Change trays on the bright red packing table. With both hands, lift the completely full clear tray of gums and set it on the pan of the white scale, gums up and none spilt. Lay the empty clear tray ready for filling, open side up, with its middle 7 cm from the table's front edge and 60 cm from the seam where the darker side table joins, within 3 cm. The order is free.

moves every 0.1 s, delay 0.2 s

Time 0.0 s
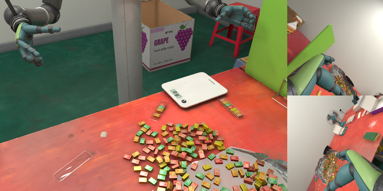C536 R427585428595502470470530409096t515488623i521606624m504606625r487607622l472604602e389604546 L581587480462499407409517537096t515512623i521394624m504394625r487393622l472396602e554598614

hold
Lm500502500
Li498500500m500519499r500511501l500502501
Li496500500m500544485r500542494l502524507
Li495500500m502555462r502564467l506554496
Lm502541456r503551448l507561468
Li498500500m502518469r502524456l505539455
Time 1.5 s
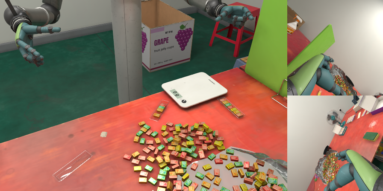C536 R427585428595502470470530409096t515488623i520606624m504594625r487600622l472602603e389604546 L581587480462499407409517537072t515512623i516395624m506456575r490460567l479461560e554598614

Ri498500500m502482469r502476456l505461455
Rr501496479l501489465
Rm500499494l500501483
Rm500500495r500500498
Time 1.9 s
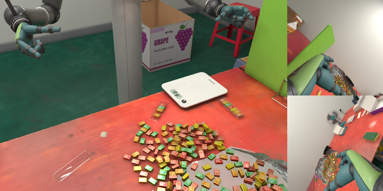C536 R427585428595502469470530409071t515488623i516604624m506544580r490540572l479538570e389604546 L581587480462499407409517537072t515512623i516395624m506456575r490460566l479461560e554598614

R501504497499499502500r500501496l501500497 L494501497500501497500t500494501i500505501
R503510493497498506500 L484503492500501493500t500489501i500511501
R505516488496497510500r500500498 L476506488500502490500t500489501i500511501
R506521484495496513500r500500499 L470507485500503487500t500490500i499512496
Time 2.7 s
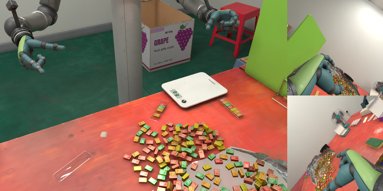C536 R430597420595521475472515405072t515488623i516605624m506544574r490540566l479539560e388604539 L565591472459509409418539541042t515494622i515417617m506456575r490460566l479461560e551602609

R508532481494494516500 L465507482500504482500t500498496i500501497m500500499r500500499l500500499
R508531482494493516500 L466507482500504482500t500495497i500505497
R508528483495493517500 L467507483499504482500t500488493i501510495m500500497r500499498l500500498
R508526483495494517500 L469507483500504482500t501480493i502518495r500500497
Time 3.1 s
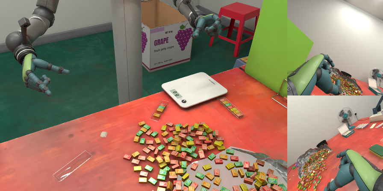C536 R433612412589542482480499402072t515488623i516605624m506544574r490540566l479539560e387603530 L549594464458521412434560546028t516483612i516424610m506456574r490460565l479461559e548605602

R508524484495494516500 L470506484500504482500t500505498i500495498m500500501r500500501l500500501
R507522485495493516500 L470506484500504482500m500500502l500500502
R507520486495493517500 L472506485500504482500r500500502
R507518486495493517500 L473506485500504482500m500500501r500500501
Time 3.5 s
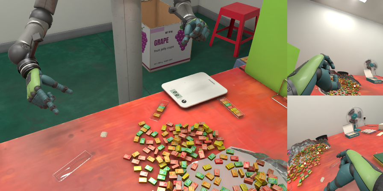C536 R436625405578561486492488401072t515488623i516605624m506544574r490540566l479539560e388601520 L535598457460532414456575548016t516474606i517430607m506457572r490460564l479461558e548608594

R507515487495493517500 L474505486500504482500
R507514487495493517500 L474505486500504482500
R508512489495493516500 L476505486500504482500
R507510489496493517500 L477504486500504482500
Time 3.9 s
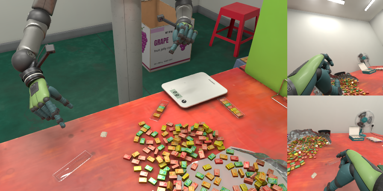C536 R439633399561579489508480402072t515488623i516605624m506544574r490540566l479539560e390599511 L524601450466542416481585550030t516484607i516422607m506457574r490460566l478461559e550610586

R506508490496493517500 L478504487500504482500
R507507491495493517500 L479504488500504482500
R507507492496494517500 L481504488500504482500
R507505492496494517500 L482504488500504482500
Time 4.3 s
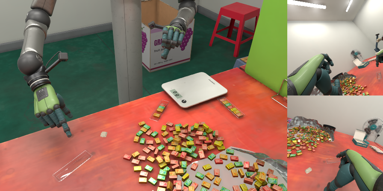C536 R441638394540591489524478406072t515488623i516605624m506544574r490540566l479539560e392597503 L514603444474550418508586550030t516484607i516422607m506457574r490460566l478461559e554610576

R506504492496493517500 L482503488500503482500
R506503493496493516500 L483503489500503482500
R506502494495493517500 L484503490500504482500
R506502495495494517500 L486503490500504483500
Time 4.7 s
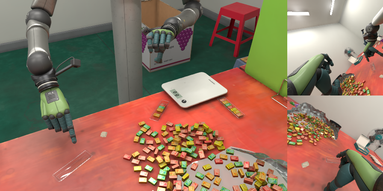C536 R443641391517598486540480410072t515488623i516605624m506544574r490540566l479539560e395595498 L506605439485556419534580549030t516484607i516422607m506457574r490460566l478461559e559609566

R506502496496494517500 L487502490500504483500e520487469
R505502496496494517500 L488502491500504482500
R505501497496494517500 L490503491500504481500
R505501497495494517500 L490502492500504482500
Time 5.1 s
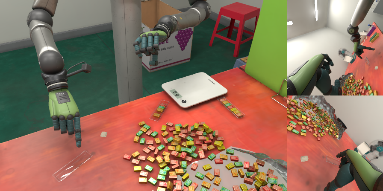C536 R444642389493598480553487416072t515488623i516605624m506544574r490540566l479539560e398594494 L501606434496558419557568546030t516484607i516422607m506457574r490460566l478461559e566605554

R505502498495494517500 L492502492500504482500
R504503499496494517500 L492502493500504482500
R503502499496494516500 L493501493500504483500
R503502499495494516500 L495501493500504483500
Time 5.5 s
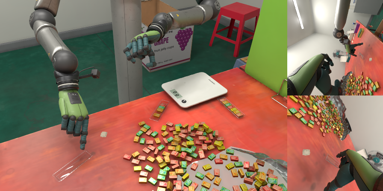C536 R446643387471591472563496422072t515488623i516605624m506544574r490540566l479539560e401593491 L497608431508557419577549542030t516484607i516422607m506457574r490460566l478461559e572598540

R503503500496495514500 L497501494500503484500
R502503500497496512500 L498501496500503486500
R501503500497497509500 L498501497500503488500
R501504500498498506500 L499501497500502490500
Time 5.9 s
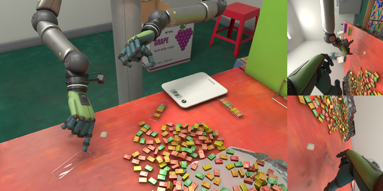C536 R446643387454581463569507428072t515488623i516605624m506544574r490540566l479539560e404593490 L496608428518554418588528538030t516484607i516422607m506457574r490460566l478461559e575591529

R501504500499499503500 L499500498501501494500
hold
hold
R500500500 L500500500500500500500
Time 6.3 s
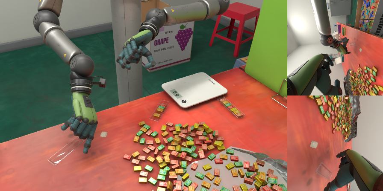C536 R446645386449576460570510430072t515488623i516605624m506544574r490540566l479539560e406593490 L496608427523552417592516536030t516484607i516422607m506457574r490460566l478461559e576587524

hold
R499500501
R494498508500499500500
R489497516500498500500
R485497520500497500500
R485497521500497500500
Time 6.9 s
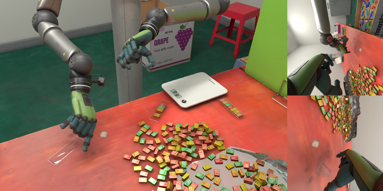C536 R445644389449576459571510430072t515488623i516605624m506544574r490540566l479539560e404594491 L496608427523552418592516536030t516484607i516422607m506457574r490460566l478461559e576586524

R486498520500497500500
R487500517500497500500
R491504512500497500500
R494507508501498500500
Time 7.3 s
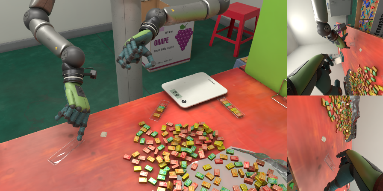C536 R439643398451576457574510434072t515488623i516605624m506544574r490540566l479539560e393594498 L496608427523552418592516535030t516484607i516422607m506457574r490460566l478461559e576586524

R497505504
hold
hold
hold
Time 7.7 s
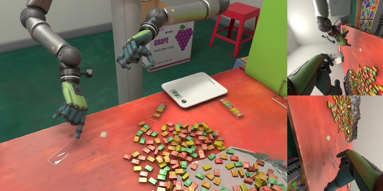C536 R436645401452576456576511436072t515488623i516605624m506544574r490540566l479539560e389594501 L496608427523552418592516536030t516484607i516422607m506457574r490460566l478461559e576586524

R499502499
R497504499
R497504498
R497504498500501500500
R497504499
R496505499500501500500
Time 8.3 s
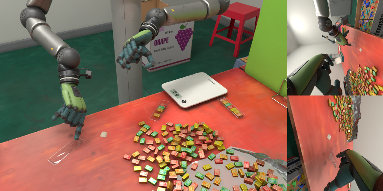C536 R435646400452576456576511436072t515488623i516605624m506544574r490540566l479539560e389594501 L496608427523552418592516536030t516484607i516422607m506457574r490460566l478461559e576586524

R496505498
R497504498500501500500
R498504499
R499505500
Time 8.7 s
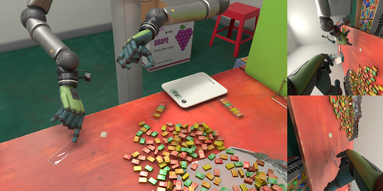C536 R434648399451576457575511435072t515488623i516605624m506544574r490540566l479539560e389594501 L496608427523552418592516536030t516484607i516422607m506457574r490460566l478461559e576586524

R500506500
R500506500
R500506500
R500506500
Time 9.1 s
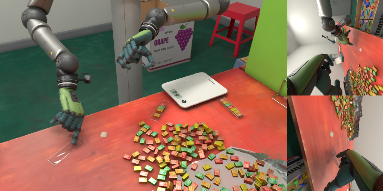C536 R433650399451576457574511434072t515488623i516605624m506544574r490540566l479539560e390594501 L496608427523552418592516536030t516484607i516422607m506457574r490460566l478461559e576586524

R501505500
R501505500
R500507500
R499499500
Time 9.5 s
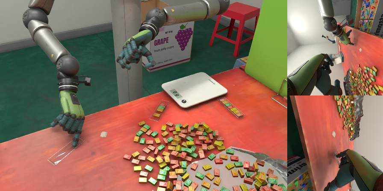C536 R433652399451576457574511434072t515488623i515605624m506544574r490540566l479539560e391595501 L496608427523552418592516536030t516484607i516422607m506457574r490460566l478461559e576586524

hold
Ri502500500
hold
hold
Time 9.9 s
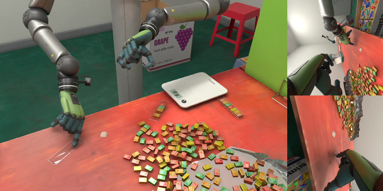C536 R433652399451576457574510434072t515488623i515606624m506544574r490540566l479539560e391595502 L496608427523552418592516536030t516484607i516422607m506457574r490460566l478461559e576586524

hold
R505499505500498500500
R510498510500497500500
R513499515500495501500
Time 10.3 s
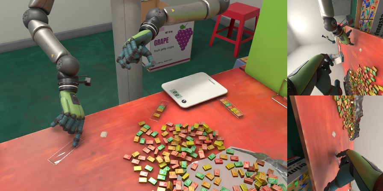C536 R433652399451576457574510434072t515488623i515606623m506544574r490540566l479539560e391595501 L496608427523552418592516536030t516484607i516422607m506457574r490460566l478461559e576586524

R514500519500493500500
R513500523500492500500
R512500525500492500500
R508500526500491500500
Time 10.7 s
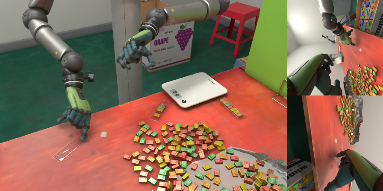C536 R438652405454576453579511440072t515488623i516606623m506544574r490540566l479539560e389596504 L496608427523552418592516536030t516484607i516422607m506457574r490460566l478461559e576586524

R504501527500491500500
R499501526500492500500
R497500523500493500500
R496500518500494500500
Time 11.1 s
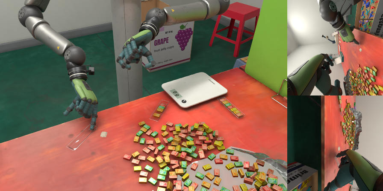C536 R442652417461576448586511451072t515488623i516606623m506544574r490540566l479539560e382594510 L496608427523552418592516535030t516484607i516422607m506457574r490460566l478461559e576586524

R496501514501495500500
R497501507
R499500502
hold
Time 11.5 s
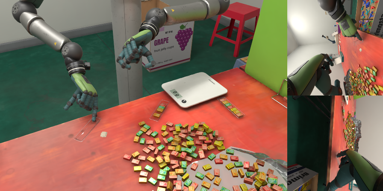C536 R441652425466576444591511459072t515488623i516606623m506544574r490540566l479539560e375591514 L496608427523552418592516535030t516484607i516422607m506457574r490460566l478461559e576586524

hold
hold
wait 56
R500492499t500503501i499490502
R500484498t500508501i499485502
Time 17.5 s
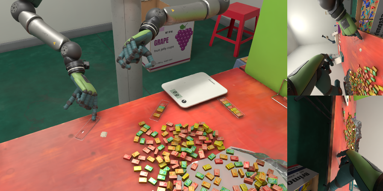C536 R441652425466576445591511460072t515488623i516606623m506544574r490540566l479539560e374591514 L496608427523552418592516536030t516484607i516422607m506457574r490460566l478461559e576586524

R500482496502500498500t500511501i500483496
R501484492504501497500t500512500i500487491
R502487487505501496500t500510498i501488484
R503491483505501495500t500510491i500496492
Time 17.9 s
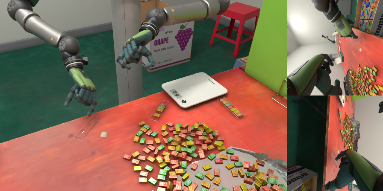C536 R441646424467578446591510460054t515497624i515588623m506544574r490540566l479539560e373589513 L496608427523552418592516536030t516484607i516422607m506457574r490460566l478461559e576586524

R503495481505500496500t500513483i500497492
R503498480504500497500t501512492i500498501l500500499
R503501480504501497500t500514501i502487494m500500497r500500497l500500498
R503503481504501497500t500499500i501499498m501500500r500500499l500500499
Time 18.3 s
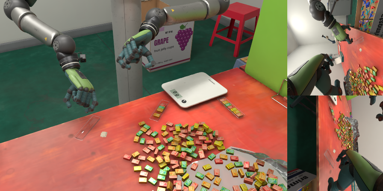C536 R442642416472583452591508459034t516513613i515580610m506544574r490540566l479539560e373585505 L496608427523552418592516536030t516484607i516422607m506457574r490460566l478461559e576586524

R503504481503500497500t499500497i500500499
R503505482503500497500t500495493i499507500m500500502r500500502l500500501
R503506482503500497500t500498495r500500501
R503507482503500497500i500502499
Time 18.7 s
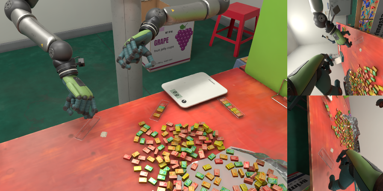C536 R444644408475587457591506459028t516517612i516576608m507544574r490540565l479539559e377584498 L496608427523552418592516536030t516484607i516422607m506457574r490460566l478461559e576586524

R502508482503500497500t500500498
R502509483504501497500
R502510486505501496500
R502509489504500496500
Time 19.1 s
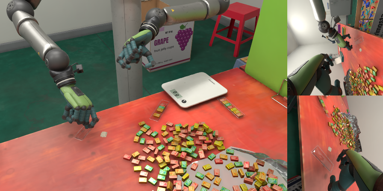C536 R445647400479590462591504458031t516516607i516578607m506544575r490540566l479539559e382584492 L496608427523552418592516536030t516484607i516422607m506457574r490460566l478461559e576586524

R501506494502500498500
hold
hold
hold
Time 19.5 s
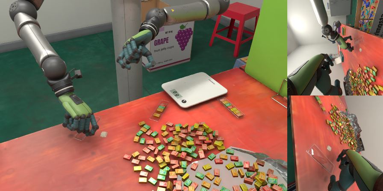C536 R446651397482592466591502458030t516516607i516578607m506544575r490540566l479539559e387583488 L496608427523552418592516536030t516484607i516422607m506457574r490460566l478461559e576586524

hold
L499503499501501499500
L498508497502501497500e496501497
L496514495504502496500e492503497
L494519495506504495500e490503495
L492523494507506493500e488502493
